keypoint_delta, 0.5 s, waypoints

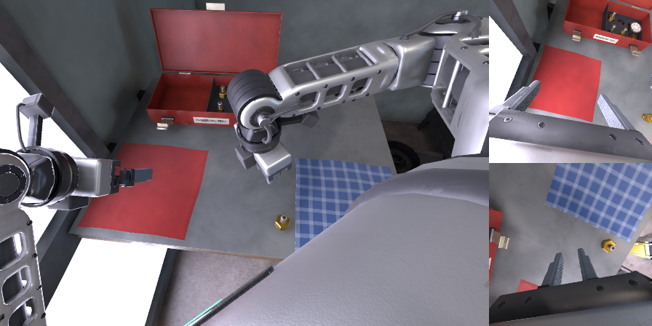R 46 417 271, 16 98 9, 49 0 -87, 28. L -230 350 227, 5 82 57, 100 0 -8, 110. Base. Head -33 55. Camera 503, 0 82 57, 100 0 0

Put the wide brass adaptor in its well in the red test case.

R528518426527500487487500475 L500500500 B500500500
